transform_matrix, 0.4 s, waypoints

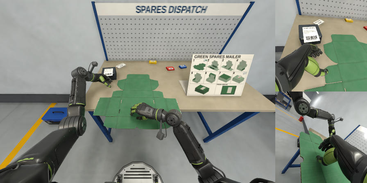R 389 15 37, 23 48 -84, 37 76 54, 25, tips 15 27 124, 21 67 126, 4 67 125, -12 67 122, -27 70 109. L 653 216 67, -5 -66 -75, -97 -16 20, 62, tips 15 -8 124, 21 -85 125, 4 -85 125, -13 -86 122, -28 -88 109. Base. Head 0 45. Camera 104 1 532, 70 0 -71, 0 -100 0
right matrix: -0.899 0.370 0.234 0.389 0.438 0.758 0.483 0.015 0.002 0.537 -0.844 0.037; gripper: 0.025; thumb: 0.015 0.027 0.124; index: 0.021 0.067 0.126; middle: 0.004 0.067 0.125; ring: -0.012 0.067 0.122; little: -0.027 0.070 0.109
left matrix: 0.246 -0.968 -0.045 0.653 -0.735 -0.156 -0.660 0.216 0.632 0.196 -0.750 0.067; gripper: 0.062; thumb: 0.015 -0.008 0.124; index: 0.021 -0.085 0.125; middle: 0.004 -0.085 0.125; ring: -0.013 -0.086 0.122; little: -0.028 -0.088 0.109
base: 0.000 0.000 0.000
head: -0.001 0.787

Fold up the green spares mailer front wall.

right matrix: -0.899 0.371 0.234 0.389 0.438 0.758 0.483 0.015 0.002 0.536 -0.844 0.037; thumb: 0.015 0.026 0.124; index: 0.021 0.067 0.125; ring: -0.012 0.068 0.122
left matrix: 0.563 -0.825 -0.050 0.669 -0.464 -0.266 -0.845 0.216 0.683 0.499 -0.533 0.071; ring: -0.012 -0.086 0.122; little: -0.027 -0.088 0.109
head: -0.002 0.787
